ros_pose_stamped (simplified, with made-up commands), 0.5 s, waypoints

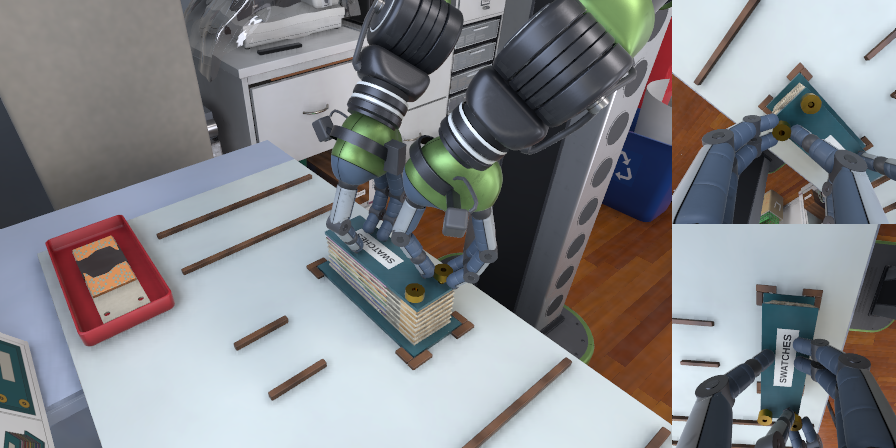R 463 117 95, 0 0 -100, -98 -18 0, 20, tips 0 -19 145, 12 18 146, -12 18 146. L 440 218 99, -1 1 -100, 64 -77 -2, 11, tips 0 15 146, 12 -14 146, -12 -13 147. Base. Camera 748 465 446, -46 -66 -60, -81 59 -3
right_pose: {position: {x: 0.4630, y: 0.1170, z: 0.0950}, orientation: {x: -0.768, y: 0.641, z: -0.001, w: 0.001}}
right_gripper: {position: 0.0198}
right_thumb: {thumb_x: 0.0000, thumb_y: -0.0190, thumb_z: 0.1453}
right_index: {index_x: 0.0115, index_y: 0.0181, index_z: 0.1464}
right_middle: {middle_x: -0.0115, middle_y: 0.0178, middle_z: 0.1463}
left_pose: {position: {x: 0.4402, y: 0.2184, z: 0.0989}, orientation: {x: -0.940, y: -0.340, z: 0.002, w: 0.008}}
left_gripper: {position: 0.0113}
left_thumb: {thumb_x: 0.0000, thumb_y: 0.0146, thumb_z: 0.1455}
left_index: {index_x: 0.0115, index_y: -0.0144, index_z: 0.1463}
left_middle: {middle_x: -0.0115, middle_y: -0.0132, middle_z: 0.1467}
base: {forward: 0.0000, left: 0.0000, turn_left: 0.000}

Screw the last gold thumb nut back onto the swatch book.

right_pose: {position: {x: 0.4624, y: 0.1163, z: 0.0924}, orientation: {x: -0.768, y: 0.641, z: -0.001, w: 0.001}}
right_gripper: {position: 0.0217}
right_thumb: {thumb_x: 0.0000, thumb_y: -0.0191, thumb_z: 0.1455}
right_index: {index_x: 0.0115, index_y: 0.0201, index_z: 0.1484}
right_middle: {middle_x: -0.0115, middle_y: 0.0176, middle_z: 0.1463}
left_pose: {position: {x: 0.4390, y: 0.2183, z: 0.0992}, orientation: {x: -1.000, y: 0.018, z: 0.002, w: 0.008}}
left_gripper: {position: 0.0000}
left_thumb: {thumb_x: 0.0000, thumb_y: 0.0103, thumb_z: 0.1442}
left_index: {index_x: 0.0115, index_y: -0.0123, index_z: 0.1458}
left_middle: {middle_x: -0.0115, middle_y: -0.0103, middle_z: 0.1462}
